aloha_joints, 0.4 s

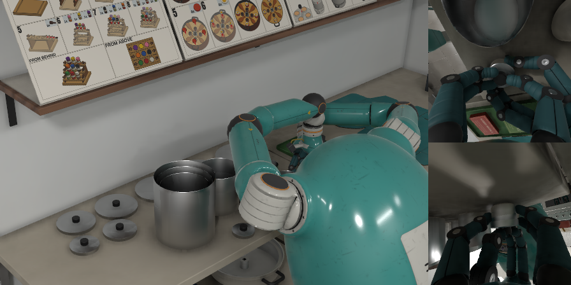R joints 59 77 -38 97 -49 96 -7, 363 -252 24, -58 58 -57, -75 -65 9, 39, tips 0 -20 146, 12 34 149, -12 39 146. L joints 127 -5 -79 61 -82 87 71, 353 -250 39, -7 3 -100, 93 -35 -8, 12, tips 0 18 130, 12 -10 131, -12 -12 131. Torso joints 367. Base. Camera -751 1185 1110, 64 -60 -47, -68 -73 1
[2.208, -0.081, -1.378, 1.067, -1.432, 1.517, 1.242, 0.10, 0.000, 0.018, 0.130, 0.012, -0.010, 0.131, -0.012, -0.012, 0.131, 1.025, 1.339, -0.664, 1.692, -0.859, 1.681, -0.123, 0.31, 0.000, -0.020, 0.146, 0.012, 0.034, 0.149, -0.012, 0.039, 0.146, 0.367, 0.000, 0.000, 0.000]

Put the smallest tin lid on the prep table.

[2.214, -0.072, -1.374, 1.072, -1.431, 1.522, 1.245, 0.00, 0.000, 0.005, 0.124, 0.012, 0.003, 0.121, -0.012, 0.004, 0.120, 1.019, 1.343, -0.663, 1.695, -0.860, 1.680, -0.130, 0.19, 0.000, -0.002, 0.139, 0.012, 0.019, 0.147, -0.012, 0.037, 0.147, 0.367, 0.000, 0.000, 0.000]
